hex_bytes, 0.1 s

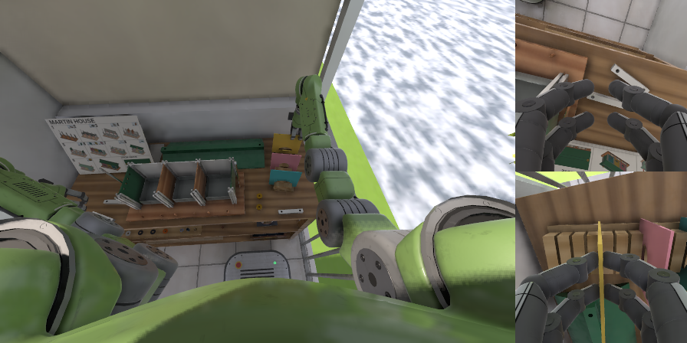R 185 632 566, 1 100 0, -10 0 -99, 0, tips 18 -7 145, 18 7 146, -18 7 146, -18 -7 146. L -654 606 200, 0 100 0, -96 0 -29, 13, tips 19 14 146, 18 -15 146, -18 -14 146, -18 15 147. Base. Camera 836, 0 86 50, 100 0 0

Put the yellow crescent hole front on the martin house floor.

7C481E7C37FE8057E4FFF800800800800800800800800800800800800800800800800800800E53800800800800800800800800800800800800800800800
